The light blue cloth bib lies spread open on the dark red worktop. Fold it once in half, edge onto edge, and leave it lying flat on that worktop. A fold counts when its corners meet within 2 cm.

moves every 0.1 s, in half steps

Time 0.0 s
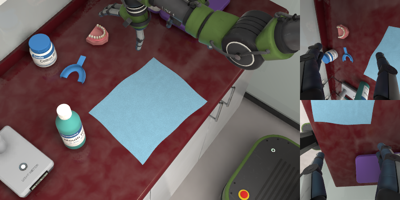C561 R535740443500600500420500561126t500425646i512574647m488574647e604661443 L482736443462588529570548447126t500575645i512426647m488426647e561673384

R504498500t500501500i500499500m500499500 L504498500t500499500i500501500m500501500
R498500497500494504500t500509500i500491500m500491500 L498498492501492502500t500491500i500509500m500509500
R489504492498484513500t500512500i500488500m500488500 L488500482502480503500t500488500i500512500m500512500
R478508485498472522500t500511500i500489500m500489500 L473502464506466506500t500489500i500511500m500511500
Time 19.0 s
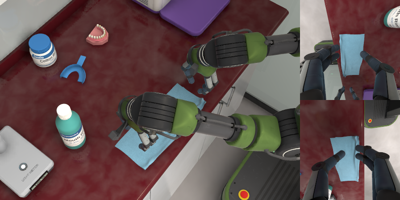C561 R540751403500600500577500436024t500480645i512521646m488520647e635702419 L495739357500600501430499572050t500534645i512467646m488467647e590711345

R526586485t500509497i500493498m500493498
R523580487t500502500i500499500m500498500
R517570490500498500500t500498501i500499500
R513560495i500501501
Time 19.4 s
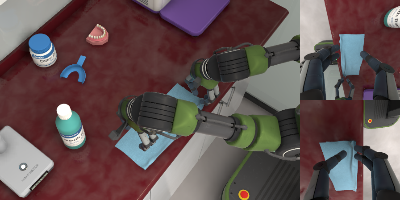C561 R543764401500600500578500438018t500483645i512518646m488517646e638704419 L495739357500600501430499572050t500534645i512467646m488467647e590711345

R508546498
R506538499
R504528500
R502520499
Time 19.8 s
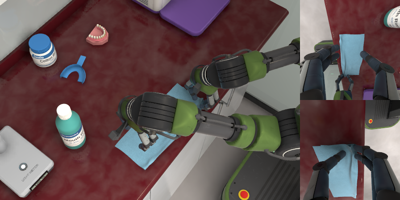C561 R543770401500600500578500438019t500481645i512518646m488518646e638704419 L495739357500600501430499572050t500534645i512467646m488467647e590711345

R502512499
hold
hold
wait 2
R504500500t500505500i500495500m500495500
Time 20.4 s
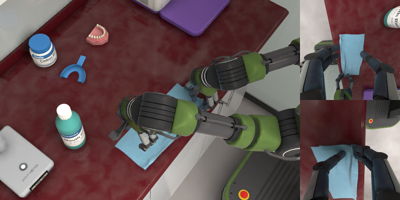C561 R543772401500600500578500438019t500481645i512518646m488518646e638704419 L495739357500600501430499572050t500534645i512467646m488467647e590711345

hold
R506500499t500505500i500495500
Rt500505500i500495500m500495500
R506498499t500505500i500495500m500495500
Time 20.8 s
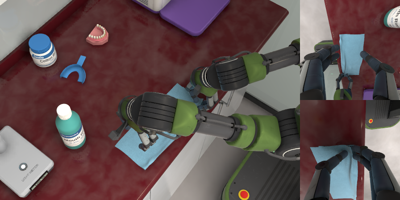C561 R544772401500600500578500438008t500487645i512513647m488513646e638704419 L495739357500600501430499572050t500534645i512467646m488467647e590711345

R505498497t500505500i500495500m500495500
R505498497t500505500i500495500m500495500
Rt500505500i500495500m500495500
Rt500505500i500495500m500495500
